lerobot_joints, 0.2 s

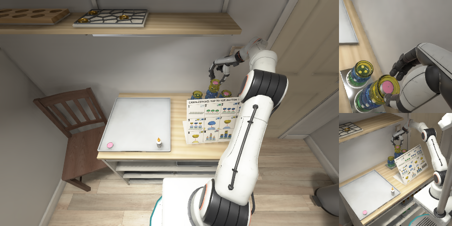R joints 23 47 56 16 75 -97, 792 -171 256, 1 1 -100, 77 64 1, 46, tips 21 33 177, 34 100 178, 9 100 178, -14 57 94, -30 55 84. Torso joints 586. Base. Head 0 50. Camera 19 155 828, 64 0 -77, 0 -100 0
{"j1.pos": 23.2, "j2.pos": 47.0, "j3.pos": 55.7, "j4.pos": 16.5, "j5.pos": 74.7, "j6.pos": -96.8, "grip.pos": 34, "thumb_x.pos": 21.4, "thumb_y.pos": 32.8, "thumb_z.pos": 176.9, "index_x.pos": 34.0, "index_y.pos": 100.0, "index_z.pos": 177.7, "middle_x.pos": 9.4, "middle_y.pos": 100.2, "middle_z.pos": 178.3, "ring_x.pos": -14.0, "ring_y.pos": 57.4, "ring_z.pos": 93.7, "little_x.pos": -30.1, "little_y.pos": 55.5, "little_z.pos": 84.4, "t1.pos": 586.4, "forward.pos": 0.0, "left.pos": 0.0, "turn_left.pos": 0.0, "pan.pos": -0.1, "tilt.pos": 50.5}

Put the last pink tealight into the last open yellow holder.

{"j1.pos": 23.2, "j2.pos": 46.8, "j3.pos": 54.7, "j4.pos": 15.7, "j5.pos": 76.0, "j6.pos": -96.4, "grip.pos": 34, "thumb_x.pos": 21.4, "thumb_y.pos": 32.9, "thumb_z.pos": 176.9, "index_x.pos": 34.0, "index_y.pos": 100.0, "index_z.pos": 177.7, "middle_x.pos": 9.3, "middle_y.pos": 100.3, "middle_z.pos": 178.3, "ring_x.pos": -14.1, "ring_y.pos": 57.4, "ring_z.pos": 93.7, "little_x.pos": -29.9, "little_y.pos": 55.5, "little_z.pos": 84.5, "t1.pos": 586.4, "forward.pos": 0.1, "left.pos": 0.0, "turn_left.pos": 0.0, "pan.pos": -0.1, "tilt.pos": 50.5}
